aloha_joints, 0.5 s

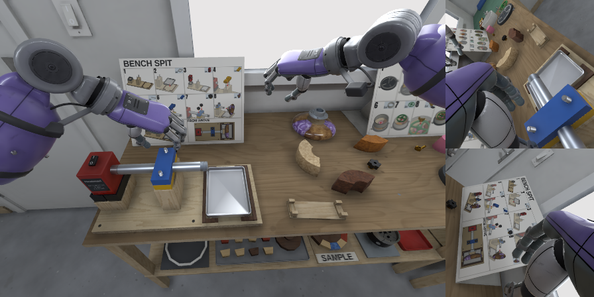R joints 79 87 -46 117 85 -42 -16, 516 -330 252, 42 -9 -91, 71 65 26, 35, tips 15 22 124, 24 72 126, 6 72 125, -10 41 66. L joints 90 25 -51 97 86 -84 -54, 502 -11 195, 27 -8 -96, 33 94 1, 53, tips 15 -13 124, 21 -81 126, 4 -81 125, -12 -81 122. Torso joints 429. Base. Head -22 45. Camera 162 -30 493, 65 -26 -71, -37 -93 0
[1.576, 0.434, -0.882, 1.685, 1.504, -1.458, -0.935, 0.55, 0.015, -0.013, 0.124, 0.021, -0.081, 0.126, 0.004, -0.081, 0.125, -0.012, -0.081, 0.122, 1.385, 1.524, -0.795, 2.034, 1.487, -0.740, -0.274, 0.36, 0.015, 0.022, 0.124, 0.024, 0.072, 0.126, 0.006, 0.072, 0.125, -0.010, 0.041, 0.066, 0.429, 0.000, 0.000, 0.000, -0.377, 0.792]

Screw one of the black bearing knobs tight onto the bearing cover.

[1.544, 0.529, -0.830, 1.762, 1.502, -1.435, -0.861, 0.56, 0.015, -0.013, 0.124, 0.021, -0.080, 0.126, 0.004, -0.081, 0.125, -0.012, -0.081, 0.122, 1.355, 1.545, -0.814, 2.010, 1.465, -0.768, -0.123, 0.46, 0.015, 0.017, 0.124, 0.024, 0.077, 0.126, 0.006, 0.077, 0.125, -0.010, 0.041, 0.065, 0.429, 0.000, 0.000, 0.000, -0.376, 0.792]
